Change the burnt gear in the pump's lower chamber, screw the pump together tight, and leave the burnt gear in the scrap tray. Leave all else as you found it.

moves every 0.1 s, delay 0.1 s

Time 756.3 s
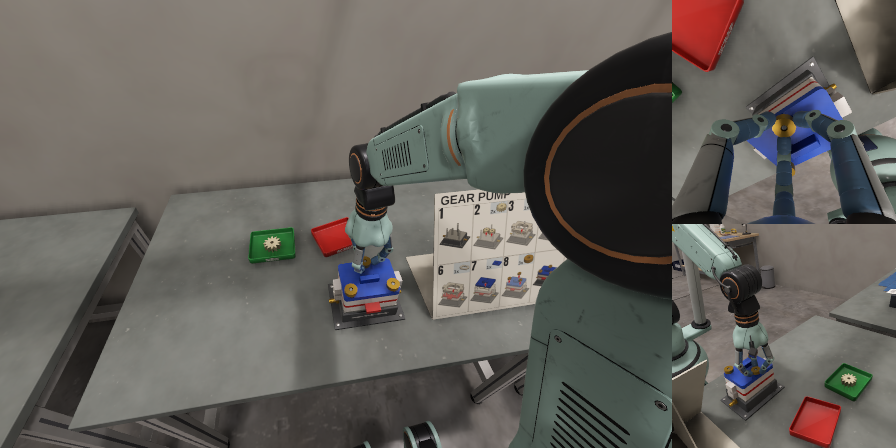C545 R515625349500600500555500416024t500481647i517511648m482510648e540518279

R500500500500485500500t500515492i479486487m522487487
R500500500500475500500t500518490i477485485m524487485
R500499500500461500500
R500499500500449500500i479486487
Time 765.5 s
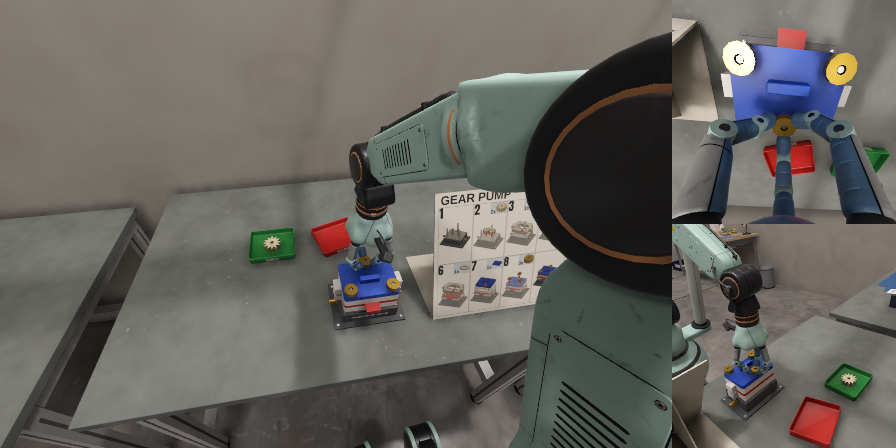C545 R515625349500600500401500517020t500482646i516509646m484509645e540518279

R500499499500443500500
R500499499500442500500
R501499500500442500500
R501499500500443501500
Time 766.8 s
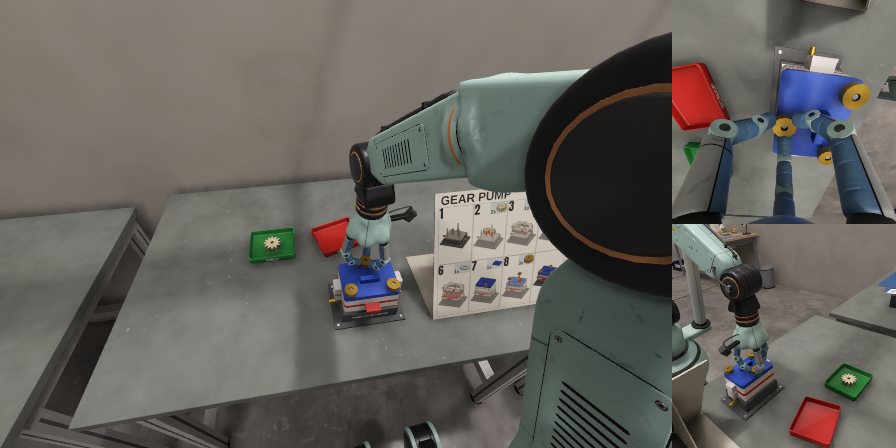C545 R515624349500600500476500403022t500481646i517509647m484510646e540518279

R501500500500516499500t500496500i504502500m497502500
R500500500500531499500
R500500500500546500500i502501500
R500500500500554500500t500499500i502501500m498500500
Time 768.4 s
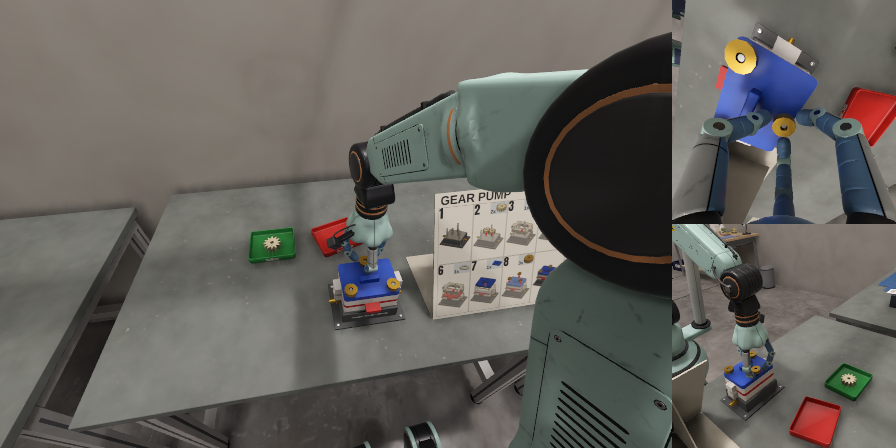C545 R515624349500600500497500600034t500475647i522512647m478512647e540518279

R500500500500554500500
R500500500500555500500
R500500500500554500500
R500500500500554499500
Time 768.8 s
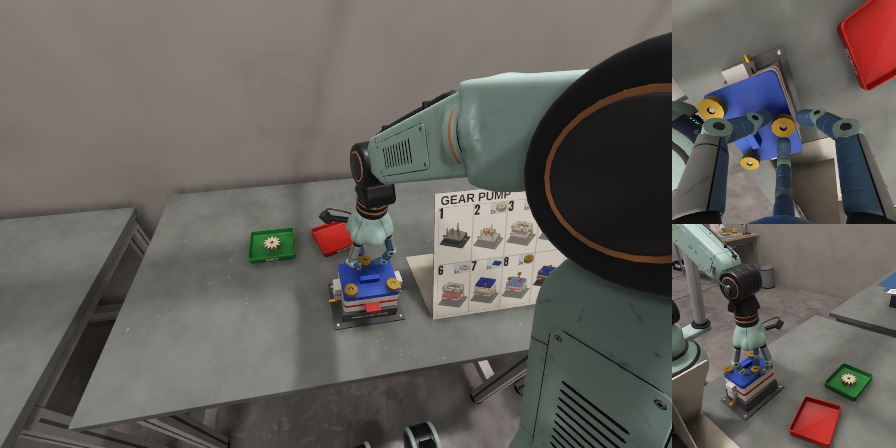C545 R515624349500600500571501570034t500475647i522512647m478512647e540518279

R500500500500555499500
R500500500501554500500
R500500499501555500500
R500500499500554499500
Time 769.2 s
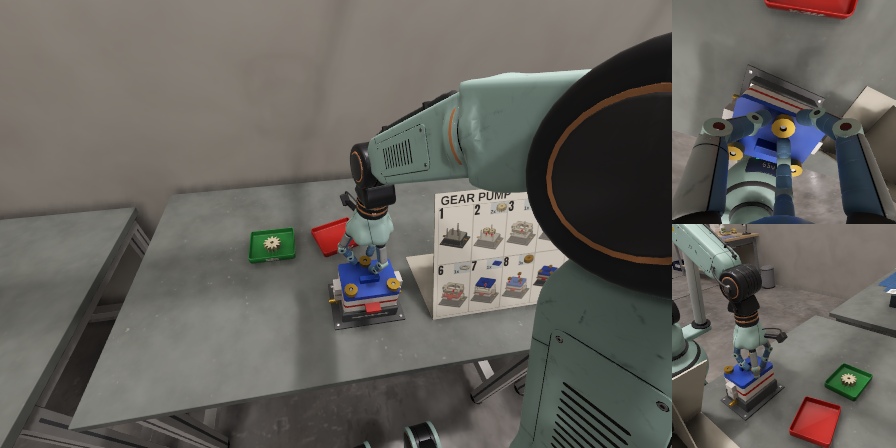C545 R515624349500600500600500495034t500475647i522512647m478512647e540517279

R500500500500552499500
R500500501500532500500
hold
R500500500500501500500
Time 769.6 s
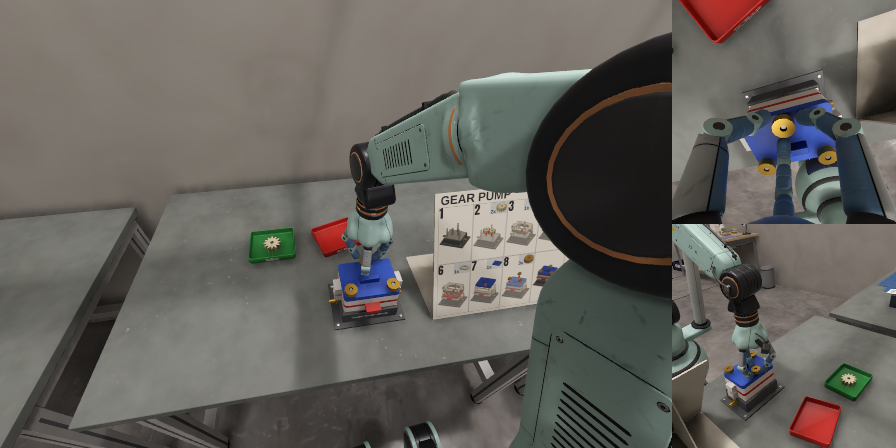C545 R515624349500600500579500439034t500475647i522512647m478512647e540517279

hold
Rt500506500i495498500m505498500
hold
R499500500500499500500t500506500i495498500m505497500
R499500500500498500500t500506500i495497500m505497500
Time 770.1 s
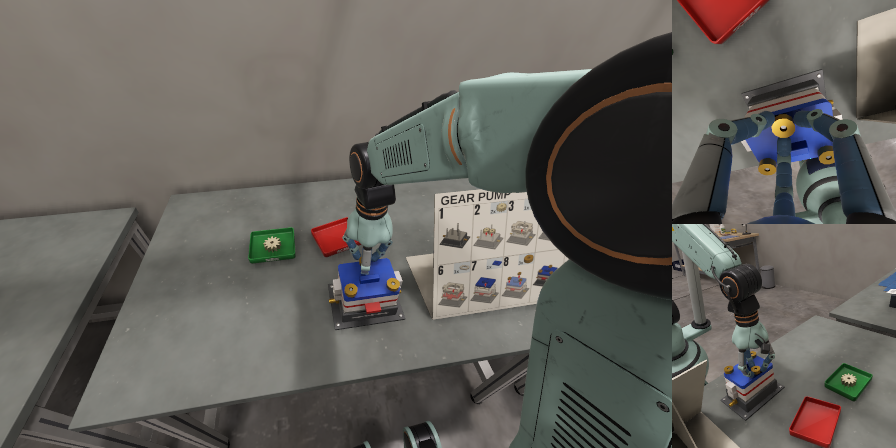C545 R515624349500600500579500439026t500480647i518511647m482511647e540517279

R500500500500497500500t500501500i499499500m501499500
R500500500500496500500t500507496i491494495m509494495
R500500500500493500500t500514492i482489489m518490489
R500500500500484500500t500519490i477486485m523487485
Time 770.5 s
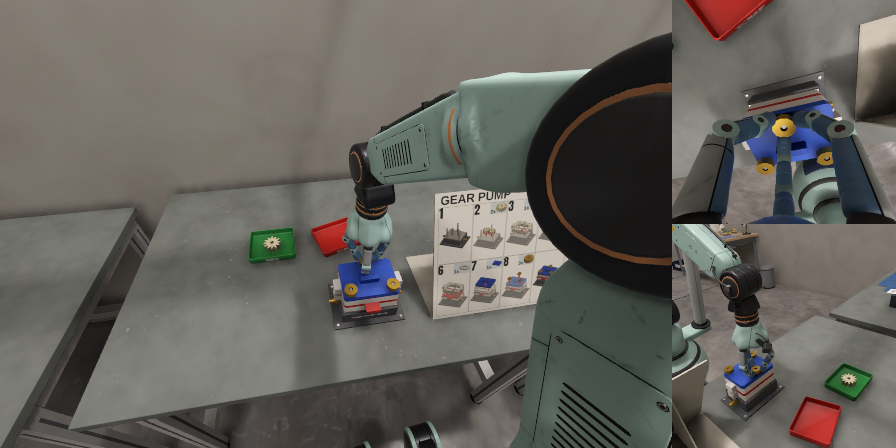C545 R515624349500600500583500444022t500481647i516510647m483510647e540517279

R500499500500474500500
R500499500500461500500t500512494i485490491m516491491
R500499500500449501500i486490492m515492492
R500499500500444501500t500513494i485489491m516491491
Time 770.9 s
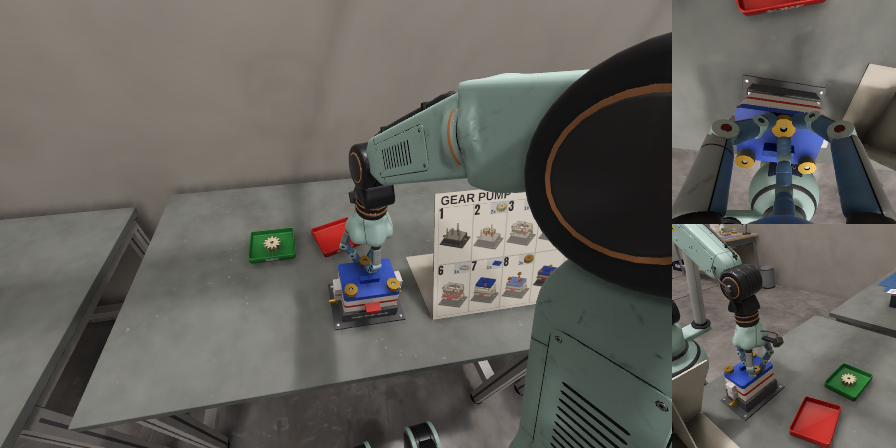C545 R515625349500600500599500490021t500482646i516510646m484509646e540518279

R500499500500444500500t500515493i482488489m519490489
R500499500500442500500t500517491i480487487m521489487
R500499500500442500500t500518491i479486487m522488487
R500499500500442500500
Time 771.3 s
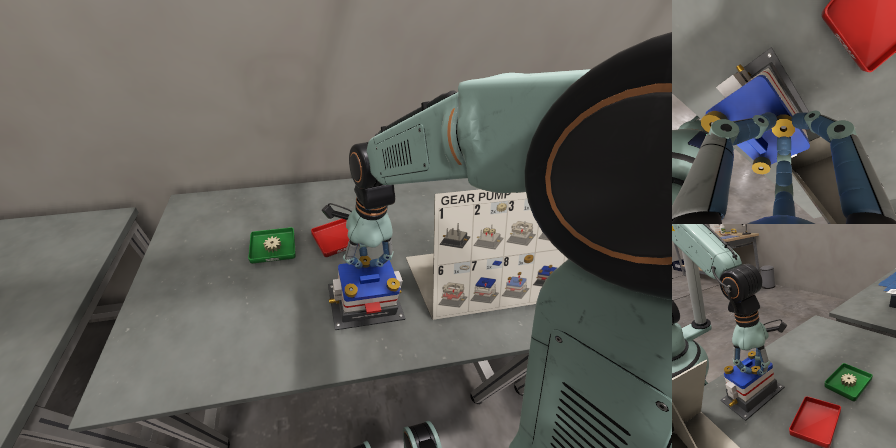C545 R515624349500600500572500569021t500482646i516510646m484509646e540518279

R500499500499442501500m521488487
R500499500499442501500
R500499500500443500500
R500499500500442500500
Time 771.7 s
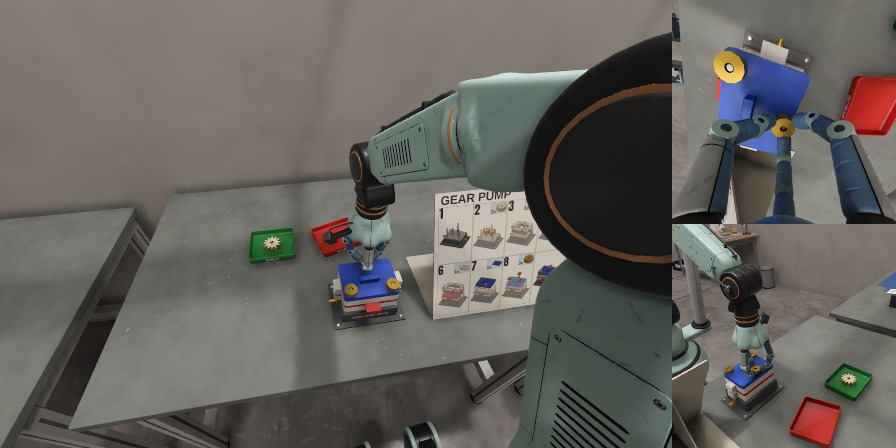C545 R515624349500600500493500600021t500482646i515510646m484509646e540518279

R500499500500442500500
R501499500500443501500
R500499500500443501500
R500499500500443500500
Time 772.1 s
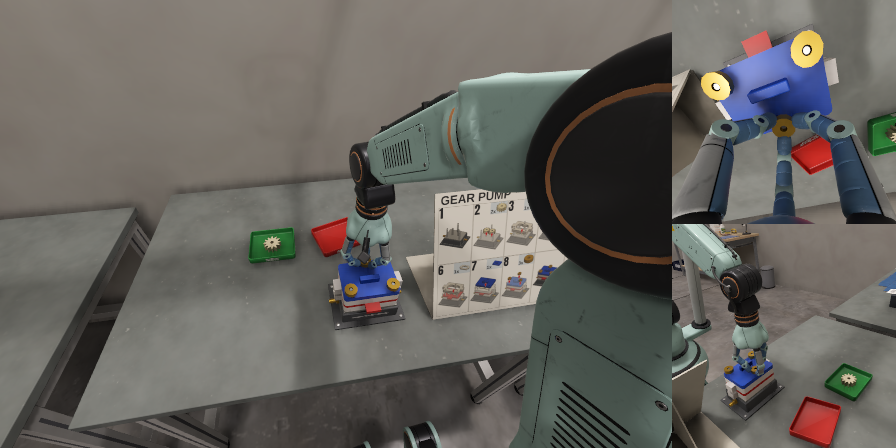C545 R515624349500600500418500557021t500482646i516510646m484510646e540518279

R500499501500443500500
R500499501500442500500
R500499500500442500500
R500499500500442500500
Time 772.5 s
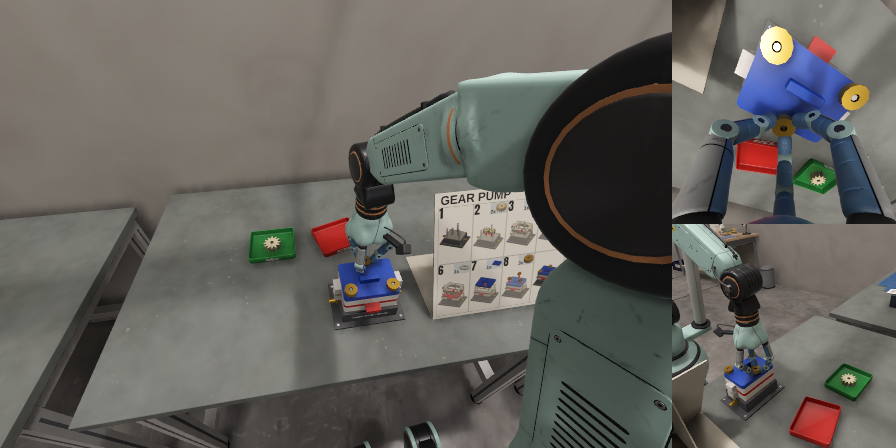C545 R515624349500600500404500473021t500482646i516510646m485510646e540518279

R500499501500443501500
R500499501500443501500
R500499500500446500500i479485486
R500499500500467500500
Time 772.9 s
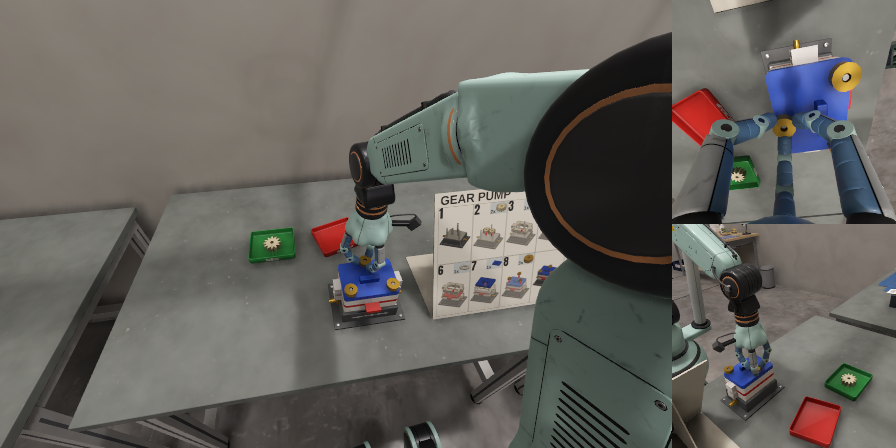C545 R515624349500600500458500409021t500482646i516510646m485510646e540518279

R500499500500489500500
Rt500515493i482487489m517488490
Rt500512494i485489491m513490492
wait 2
R500499501t500513494
